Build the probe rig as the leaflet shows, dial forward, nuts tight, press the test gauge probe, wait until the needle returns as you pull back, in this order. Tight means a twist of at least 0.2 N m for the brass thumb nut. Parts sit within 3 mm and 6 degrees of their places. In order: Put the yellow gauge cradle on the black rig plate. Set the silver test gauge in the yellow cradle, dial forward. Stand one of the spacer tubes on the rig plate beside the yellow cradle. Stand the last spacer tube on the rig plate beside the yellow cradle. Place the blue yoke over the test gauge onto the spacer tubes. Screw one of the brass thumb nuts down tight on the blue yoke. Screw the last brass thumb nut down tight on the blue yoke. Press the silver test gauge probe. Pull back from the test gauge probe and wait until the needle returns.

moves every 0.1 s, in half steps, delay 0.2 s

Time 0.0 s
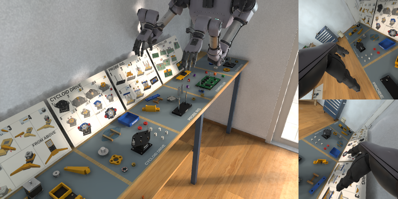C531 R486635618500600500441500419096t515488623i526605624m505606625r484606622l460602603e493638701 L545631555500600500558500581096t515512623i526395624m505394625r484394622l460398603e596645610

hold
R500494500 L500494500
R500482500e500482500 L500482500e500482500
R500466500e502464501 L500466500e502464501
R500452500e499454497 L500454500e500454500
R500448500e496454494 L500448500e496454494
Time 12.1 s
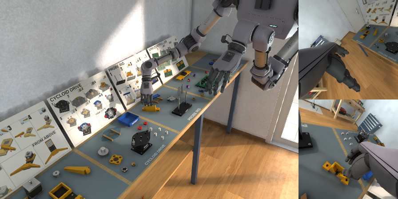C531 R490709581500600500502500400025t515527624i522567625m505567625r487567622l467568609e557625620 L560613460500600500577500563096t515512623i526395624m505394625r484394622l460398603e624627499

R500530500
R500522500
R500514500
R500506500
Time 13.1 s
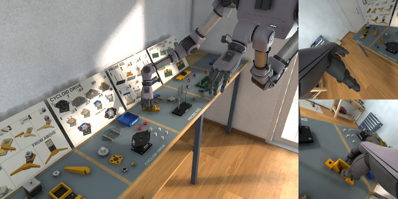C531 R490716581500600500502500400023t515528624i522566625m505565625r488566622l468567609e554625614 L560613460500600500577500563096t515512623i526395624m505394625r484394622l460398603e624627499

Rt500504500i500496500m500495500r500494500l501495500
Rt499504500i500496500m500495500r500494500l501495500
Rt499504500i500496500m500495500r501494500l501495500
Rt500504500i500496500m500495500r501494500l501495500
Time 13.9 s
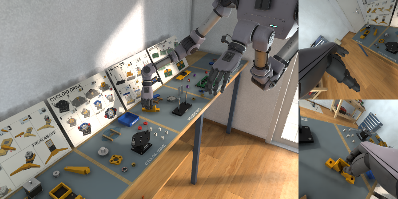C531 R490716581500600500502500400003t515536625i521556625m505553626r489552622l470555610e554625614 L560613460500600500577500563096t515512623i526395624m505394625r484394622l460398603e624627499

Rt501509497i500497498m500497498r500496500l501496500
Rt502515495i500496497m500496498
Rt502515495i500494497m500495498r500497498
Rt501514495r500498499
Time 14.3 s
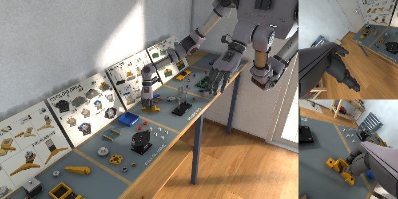C531 R490716581500600500502500400002t515537625i521555626m505552626r489550622l471551610e554625614 L560613460500600500577500563096t515512623i526395624m505394625r484394622l460398603e624627499

R498492499i499492497r500498499
R498478499
R499458502500502500500
R503440503500504500500
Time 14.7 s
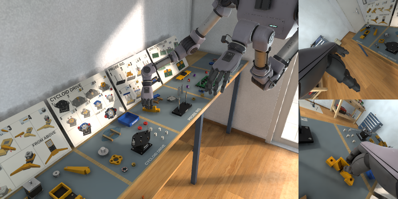C531 R490715581500600500502500400000t515538624i521555625m505552626r489549622l472549610e554625615 L560613460500600500577500563096t515512623i526395624m505394625r484394622l460398603e624627499

R511418504500516500500
R522406503500528500500
R536402506500540500500
R544408506500552500500
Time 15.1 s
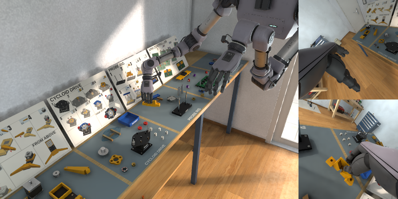C531 R491702581500600500496500400000t515538624i521555625m505552626r489549622l472549610e561624628 L560613459500600500577500563096t515512623i526395624m505394625r484394622l460398603e624627499

R549426506498556499500
R550444502496558499500
R549466504498558499500
R549482504497558501500
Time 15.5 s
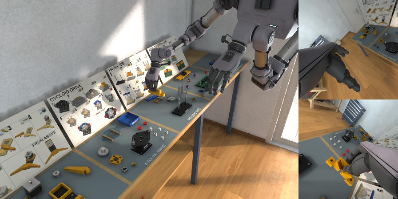C531 R501681583500600501456501410000t515538624i521555625m505552626r489548622l472549610e573611655 L560613460500600500577500563096t515512623i526395624m505394625r484394622l460398603e624627499

R547494505497558501500
R546500507500560500500
R546502507500558500500
R548502508500560500500
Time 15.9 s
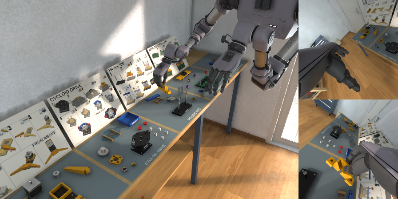C531 R512678584500600499422500437000t515538624i521555625m505552626r489548622l472549610e590616656 L560613460500600500577500563096t515512623i526395624m505394625r484394622l460398603e624627499

R547502510502560501500
R546502507502560501500
R549502506502558501500
R547502505503558499500
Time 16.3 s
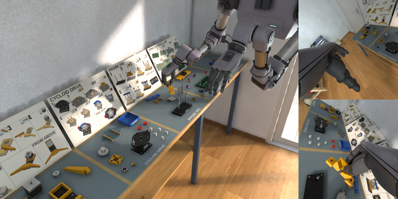C531 R523677585500600499402500478000t515538624i521555625m505552626r489548622l472549610e611627643 L560613460500600500577500563096t515512623i526395624m505394625r484394622l460398603e624627499

R547504505501558498500
R547504505501556498500
R542510506503550499500
R532518504503540499500
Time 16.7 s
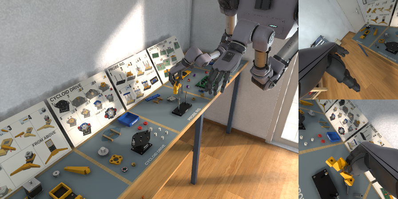C531 R532677586500600499401500516000t515538624i521555625m505552626r489548622l472549610e624631629 L560613460500600500577500563096t515512623i526395624m505394625r484394622l460398603e624627499

R522524503501526498500
R510526501500514500500t500513496i499493498r500497498
R504524499
R501518498
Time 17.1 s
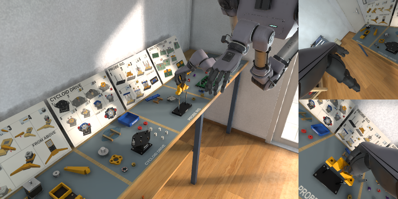C531 R539681587500600499411501546000t515538624i521555625m505552626r489548622l472549610e633632616 L560613460500600500577500563096t515512623i526395624m505394625r484394622l460398603e624627499

R500512500m500496498r500499499
R500508500
hold
hold
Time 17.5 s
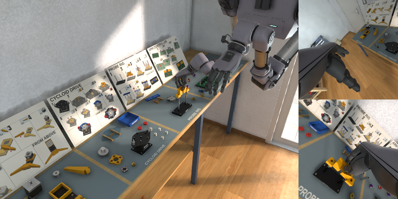C531 R540685587500600499412500547000t515538625i521555625m505552626r489548621l472549610e633632616 L560613460500600500577500563096t515512623i526395624m505394625r484394622l460398603e624627499

hold
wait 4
R501500503499494502500
R503502505497486503500
R504506508497484503500
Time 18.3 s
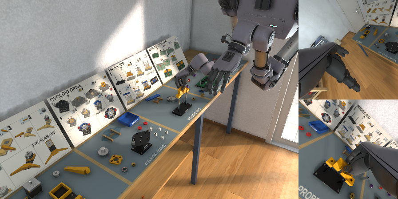C531 R540685587500600499412500547000t515538625i521555625m505552626r489548621l472549610e633632616 L560613459500600500577500563096t515512623i526395624m505394625r484394622l460398603e624627499

R503508505t500513495r500499500
R502510501
R500510500
R500510500
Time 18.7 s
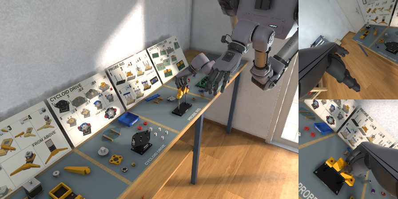C531 R540687588498600498408499539000t515538624i521555625m505552626r489549622l472549610e635630620 L560613460500600500577500563096t515512623i526395624m505394625r484394622l460398603e624627499

R500510500
R500508500
hold
hold
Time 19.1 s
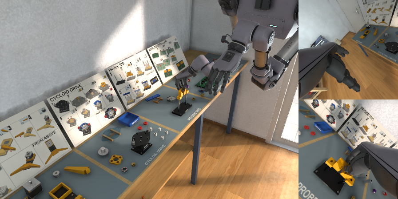C531 R540689588498600498408499539000t515538624i521555625m505552626r489549622l472549610e634631620 L560613460500600500577500563096t515512623i526395624m505394625r484394622l460398603e624627499

R500506500
R500518500
R500536500
R500548500
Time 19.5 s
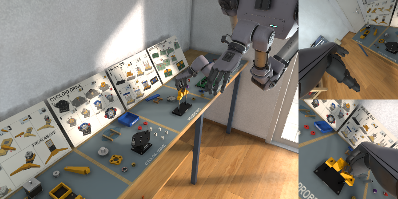C531 R540690588498600498408499539000t515538624i521555625m505552626r489549622l472549610e634631621 L560613460500600500577500563096t515512623i526395624m505394625r484394622l460398603e624627499

R499558502
R500560500
R500560500
R500554500
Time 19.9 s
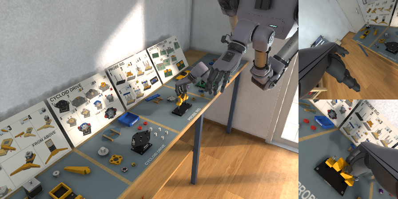C531 R540702588498600498408499539000t515538624i521555625m505552626r489549622l472549610e632632620 L560613460500600500577500563096t515512623i526395624m505394625r484394622l460398603e624627499

R500540500
R500524500
R500510500
Rt500510497i500494498m500497499
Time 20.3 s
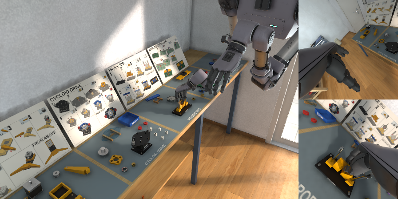C531 R540713588498600498408499539000t515538624i521555625m505552626r489549622l472549610e629634618 L560613460500600500577500563096t515512623i526395624m505394625r484394622l460398603e624627499

Rt500503499i500498499m500499500r500499500
Rt500499500i500501500m500501500r500501500
Rl500501500
Ri500501500m500501500r500502500l500502500
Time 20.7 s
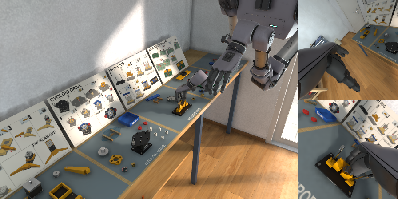C531 R540713588498600498408499539002t515537625i521556625m505552626r489549622l472549610e629634618 L560613460500600500577500563096t515512623i526395624m505394625r484394622l460398603e624627499

Rt500499500i500501500m500501500r500502500
Rt500497500i500503500m500503500r500504500l499504500
Rt500493500i501506500m500508500r499508500l498508500
Rt500492500i501507500m500510500r499513500l498511500
Rt500496500l498508500
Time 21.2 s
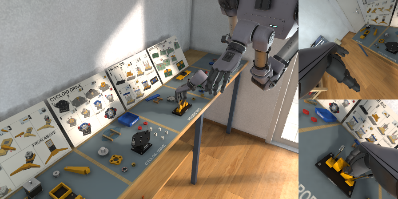C531 R540713588498600498408499539006t515535625i521558626m505554626r489552622l471551609e629634618 L560613460500600500577500563096t515512623i526395624m505394625r484394622l460398603e624627499

Rl499506500
Rl499505500
R500498500
R500488500
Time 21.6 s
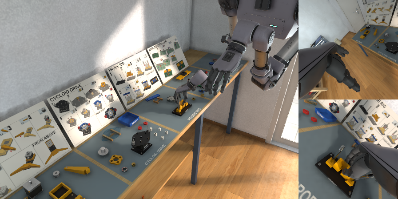C531 R540713588498600498408499539020t515529625i522565626m505564626r488564622l469563609e629634618 L560613460500600500577500563096t515512623i526395624m505394625r484394622l460398603e624627499

R500472500
R500448500
R500428500
R500418500
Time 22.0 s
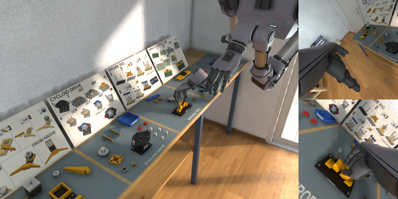C531 R540708588498600498408499539020t515529625i522565626m505564626r488565622l468566609e631632619 L560613460500600500577500563096t515512623i526395624m505394625r484394622l460398603e624627499

R500418500
R500442500
R500464500
R500482500
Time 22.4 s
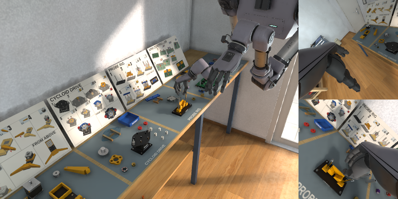C531 R540691588498600497408499539020t515529625i522565626m505564626r488565622l468566609e634631621 L560613460500600500577500563096t515512623i526395624m505394625r484394622l460398603e624627499

hold
hold
hold
Rt500499500i500502500m500500499
Rt500491501i501512502m500491492r500495497l500499500
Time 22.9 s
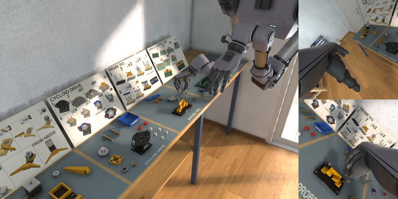C531 R540688588498600498408499539020t515529625i522565626m505564626r488565622l468566609e634631621 L560613460500600500577500563096t515512623i526395624m505394625r484394622l460398603e624627499

Rt500476502i503526502m500481476r501482484l503487494
Rt500466500i503531500m500483463r502475465l505474479
Rt500469497i502526497m500492463r501482457l505474460
Rm500497478r500496468l502488460
Rr499502483l500499475
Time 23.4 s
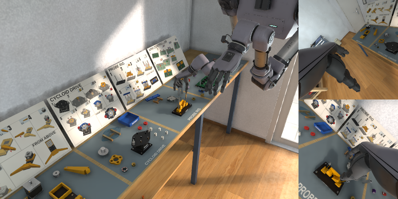C531 R540688588498600498408499539055t515500626i525596627m505544592r489541594l472543594e634631621 L560613460500600500577500563096t515512623i526395624m505394625r484394622l460398603e624627499

Rm500500495r500501492
Rl500501497
R500500506500504500500t500503501i499497501
R499500516500514500500t500507502i499493501m500500499r500500499
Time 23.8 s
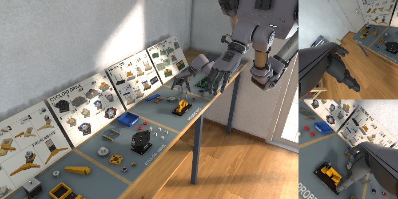C531 R540688588498600498408499539071t515488623i526604625m505543576r489540568l473537560e634631621 L560613460500600500577500563096t515512623i526395624m505394625r484394622l460398603e624627499

R496502537501530498500t500509501i499490500
R494506557501550498500t500511501i499490500
R492524575501566498500t500510498i499491496
R493556584501574496500t500510493i499491492
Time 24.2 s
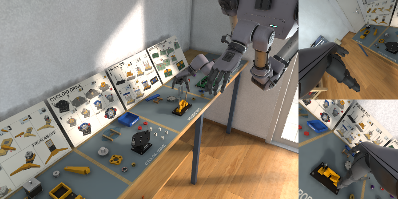C531 R540688592498600498413500550060t515494625i525596626m505544574r489540566l473538559e632631623 L560613459500600500577500563096t515512623i526395624m505394625r484394622l460398603e624627499

R491582583503572497500t500509489i499491488
R492598575505566497500t500509487i499491488
R495592558503552499500t500509490i499491492
R497568533502530501500t500510495i499491497
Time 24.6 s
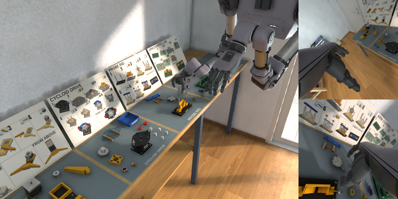C531 R538702612499600499455501589037t515510616i524581615m505544574r489540566l473538559e617633629 L560613460500600500577500563096t515512623i526395624m505394625r484394622l460398603e624627499

R499544516503514499500t500510498i499490499
R499526504i499495500
R500514500i499495500
Rt500501500
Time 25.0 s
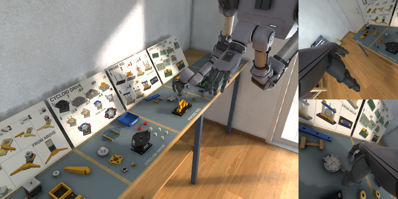C531 R538715618500600500474500597021t515521609i523570610m505544574r489540566l473538559e612635627 L560613460500600500577500563096t515512623i526395624m505394625r484394622l460398603e624627499

hold
Rt500502500i500499500
R500500500t500503500
Rt500501499i500497499r500500499
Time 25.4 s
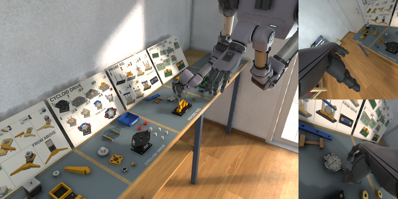C531 R538717618500600501474500597012t515527609i522565610m505544574r489540566l473538559e611635626 L560613460500600500577500563096t515512623i526395624m505394625r484394622l460398603e624627499

Rt500500499i500499500r500500499
Rt500500499r500500501
Rt500502500i500501500r500500501
R503504499i500501500
R505512497497498501500t500501501
R505524497497496501500
R503534499
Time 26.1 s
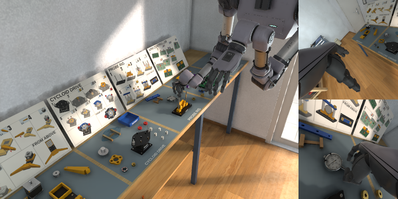C531 R538718618500600500474500597011t515528608i522564609m505544574r489540566l473538559e612635626 L560613460500600500577500563096t515512623i526395624m505394625r484394622l460398603e624627499

R501534498
R501528498
R500516500
hold
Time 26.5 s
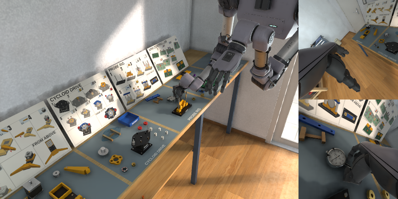C531 R538725618500600500473500596011t515528609i522564609m505544574r489540566l473538559e611636623 L560613459500600500577500563096t515512623i526395624m505394625r484394622l460398603e624627499

hold
Rt500502500i500498500
Rt500505500i499495500
hold
Ri499495500
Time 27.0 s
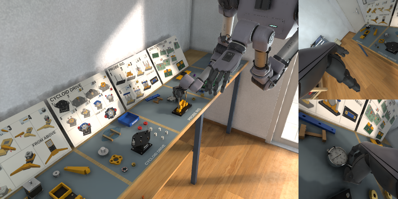C531 R538726618500600499473500596009t515529609i522563610m505544574r489540566l473538559e610637622 L560613460500600500577500563096t515512623i526395624m505394625r484394622l460398603e624627499

Rt500502500i499495500
Rt500502500i500495500
Rt500503500i500495500
Rt500504500i500497500
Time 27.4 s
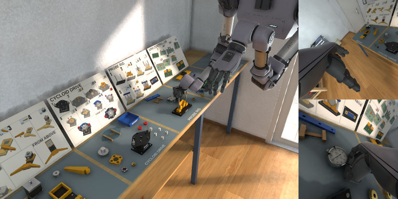C531 R538726618500600499473500596001t515534609i522556610m505544574r489540566l473538559e610637622 L560613460500600500577500563096t515512623i526395624m505394625r484394622l460398603e624627499

Rt500501499i500499499
Rt501503497i500497497m500500498r500500498l500500499
Rt501505497i500494496m500500497r500500497l500500497
Rt501506497m500500497r500500497
R500500500i500493497m500500497r500500497l500500498
Rt501506498m500500497r500500497l500500498
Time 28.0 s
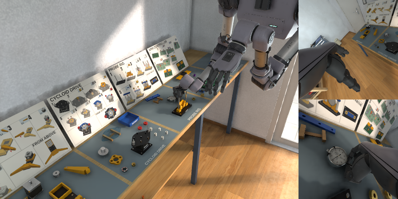C531 R538726618500600499473500596000t516535608i522554609m505544572r489540565l473538558e610637622 L560613460500600500577500563096t515512623i526395624m505394625r484394622l460398603e624627499

Rm500500497r500500497l500500498
Rm500500497r500500497l500500498
hold
Rm500500497r500501497l500501498
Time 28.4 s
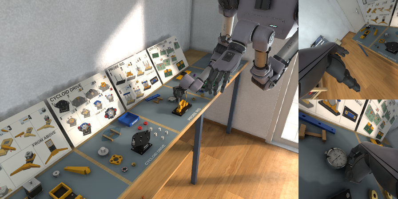C531 R538726618500600499473500596000t515536608i521553609m505544568r489540560l473538555e610637622 L560613460500600500577500563096t515512623i526395624m505394625r484394622l460398603e624627499

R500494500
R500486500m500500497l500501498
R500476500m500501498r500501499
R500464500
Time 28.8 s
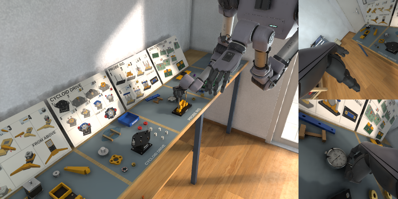C531 R538725618500600499473500596000t515536608i521553609m505544565r488541557l473539553e611637622 L560613460500600500577500563096t515512623i526395624m505394625r484394622l460398603e624627499

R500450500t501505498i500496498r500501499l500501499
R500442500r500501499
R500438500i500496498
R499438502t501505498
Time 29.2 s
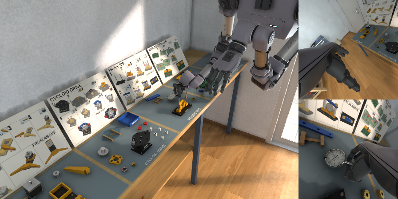C531 R538716618500600499473500596000t516539607i521549608m505545562r488542556l472540551e613634628 L560613460500600500577500563096t515512623i526395624m505394625r484394622l460398603e624627499

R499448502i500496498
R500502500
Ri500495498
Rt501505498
